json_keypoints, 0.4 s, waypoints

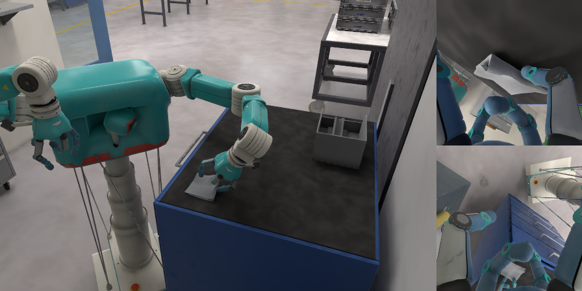R 438 -159 187, 0 -1 -100, -57 82 -1, 52, tips 0 -31 123, 97 0 107, 0 34 123, 17 0 79. L 503 212 32, -42 -38 -82, 61 56 -57, 52, tips 0 30 123, 100 0 105, 0 -36 123, 18 0 80. Camera 1213 -86 673, -76 34 -55, 41 91 0
{"right": {"points": [438.2, -157.8, 307.0, 458.9, -188.2, 187.2, 417.3, -129.0, 186.8], "thumb": [0.0, -31.3, 123.0], "index": [97.4, 0.0, 106.9], "middle": [0.0, 34.5, 123.2], "ring": [17.2, 0.0, 79.0]}, "left": {"points": [553.5, 257.9, 130.9, 524.7, 232.7, 11.6, 480.9, 192.3, 52.7], "thumb": [0.0, 29.7, 123.2], "index": [99.8, 0.0, 105.0], "middle": [0.0, -36.1, 123.2], "ring": [17.6, 0.0, 79.7]}}

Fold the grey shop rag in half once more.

{"right": {"points": [438.2, -156.9, 306.5, 458.9, -187.3, 186.7, 417.2, -128.0, 186.3], "index": [98.0, 0.0, 105.9], "middle": [0.0, 34.8, 123.3], "ring": [17.2, 0.0, 79.4]}, "left": {"points": [569.4, 274.0, 134.5, 540.7, 248.8, 15.1, 496.7, 208.3, 56.3], "thumb": [0.0, 29.9, 123.5], "index": [99.7, 0.0, 105.2], "middle": [0.0, -36.5, 123.2], "ring": [17.9, 0.0, 80.2]}}
